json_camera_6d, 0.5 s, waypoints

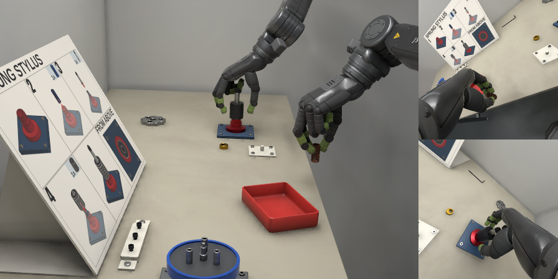R 68 -78 1334, -3 94 33, -100 -4 4, 49, tips 14 15 124, 24 79 125, 6 79 125, -10 40 66, -22 39 59. L 199 10 1014, -3 95 32, 99 -1 11, 8, tips 15 -35 124, 24 -56 125, 6 -59 125, -10 -43 56, -22 -42 51. Base. Camera 427, 3 -94 -33
{"right": {"position": [0.068, -0.078, 1.334], "rotation": [-0.056, 0.327, -0.943, -0.998, -0.043, 0.044], "gripper": 0.049, "thumb": [0.014, 0.015, 0.124], "index": [0.024, 0.079, 0.125], "middle": [0.006, 0.079, 0.125], "ring": [-0.010, 0.040, 0.066], "little": [-0.022, 0.039, 0.059]}, "left": {"position": [0.199, 0.010, 1.014], "rotation": [-0.112, -0.326, 0.939, 0.993, -0.012, 0.114], "gripper": 0.008, "thumb": [0.015, -0.035, 0.124], "index": [0.024, -0.056, 0.125], "middle": [0.006, -0.059, 0.125], "ring": [-0.010, -0.043, 0.056], "little": [-0.022, -0.042, 0.051]}, "base": [0.000, 0.000, 0.000]}

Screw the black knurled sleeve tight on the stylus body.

{"right": {"position": [0.069, -0.077, 1.334], "rotation": [0.598, 0.273, -0.753, -0.801, 0.177, -0.572], "gripper": 0.049, "thumb": [0.015, 0.014, 0.124], "index": [0.024, 0.079, 0.125], "middle": [0.006, 0.079, 0.125], "ring": [-0.010, 0.040, 0.066], "little": [-0.021, 0.039, 0.059]}, "left": {"position": [0.200, 0.009, 1.014], "rotation": [-0.112, -0.325, 0.939, 0.993, -0.011, 0.114], "gripper": 0.000, "thumb": [0.015, -0.043, 0.122], "index": [0.023, -0.054, 0.125], "middle": [0.006, -0.054, 0.123], "ring": [-0.011, -0.043, 0.057], "little": [-0.022, -0.042, 0.051]}, "base": [0.000, 0.001, 0.000]}
